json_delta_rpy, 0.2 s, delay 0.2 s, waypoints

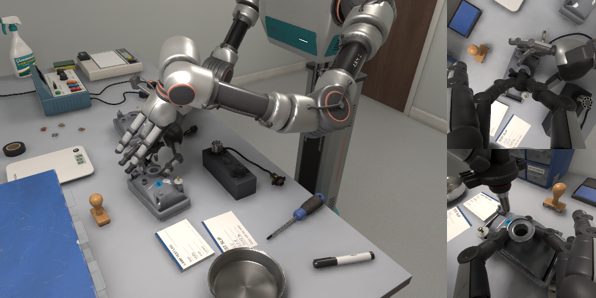R 692 187 77, 62 64 -46, 72 -70 -1, 35, tips 0 -28 144, 23 83 143, 0 24 146, -23 83 143. L 693 210 183, 20 -38 -90, -89 -46 0, 12, tips 0 15 144, 23 -87 141, 0 -14 146, -23 -87 141. Camera 912 929 630, -42 -73 -55, -87 50 0

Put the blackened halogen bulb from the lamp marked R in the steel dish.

{"right": {"position": {"x": -1.1, "y": -2.0, "z": 2.0}, "rotation": {"roll": -0.9, "pitch": 0.1, "yaw": 0.2}, "grip": 0.37, "thumb": {"thumb_x": 0.0, "thumb_y": -7.0, "thumb_z": 0.0}, "index": {"index_x": 0.0, "index_y": 3.9, "index_z": -2.2}, "middle": {"middle_x": 0.0, "middle_y": 8.4, "middle_z": -0.8}, "ring": {"ring_x": 0.0, "ring_y": 3.9, "ring_z": -2.2}}, "left": {"position": {"x": -9.8, "y": 58.9, "z": 3.8}, "rotation": {"roll": 0.3, "pitch": 0.3, "yaw": 17.0}, "grip": 0.01, "thumb": {"thumb_x": 0.0, "thumb_y": -26.8, "thumb_z": -15.7}, "index": {"index_x": 0.0, "index_y": 0.3, "index_z": 0.2}, "middle": {"middle_x": 0.0, "middle_y": 42.9, "middle_z": -29.5}, "ring": {"ring_x": 0.0, "ring_y": 0.3, "ring_z": 0.2}}}
